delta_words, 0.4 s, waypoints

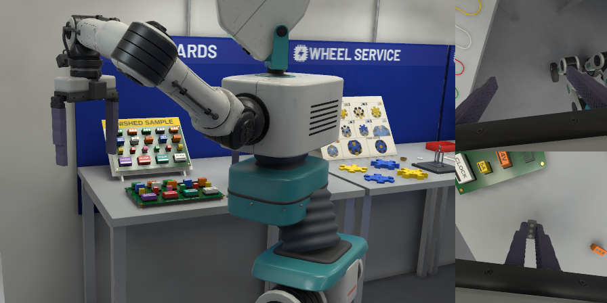R 43 448 1785, 1 100 0, 0 0 100, 15. L -292 260 1084, 0 100 0, 54 0 84, 128. Base. Camera 529, 1 22 98, 100 -3 0

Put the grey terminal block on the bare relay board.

R left 149 down 3 near 40 ccw 20 close 15 L right 0 tipaway 0 B500500500
